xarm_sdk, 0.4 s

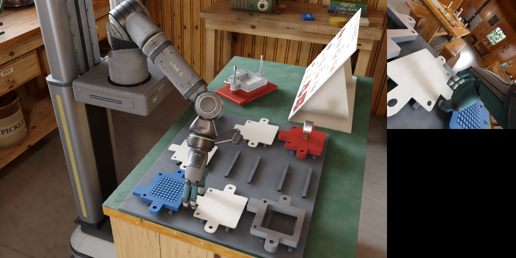R 470 -405 25, 0 -2 -100, -2 -100 2, 39, tips 13 13 105, 17 66 106, 4 65 105. Base. Camera 720 -1025 657, -32 77 -55, 93 38 -1
arm.set_servo_cartesian([470.0, -404.8, 25.0, 179.1, 0.0, -0.9])
arm.set_gripper_position(416)
arm.move_thumb(12.9, 13.5, 104.8)
arm.move_index(17.4, 65.6, 105.5)
arm.move_middle(3.7, 65.4, 104.7)
base.move(0.0, 0.0, 0.0)

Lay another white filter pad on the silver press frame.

arm.set_servo_cartesian([469.4, -407.4, 24.6, 179.1, 0.0, -0.4])
arm.set_gripper_position(273)
arm.move_thumb(12.9, 19.5, 103.8)
arm.move_index(17.4, 60.5, 105.0)
arm.move_middle(3.7, 62.4, 104.8)
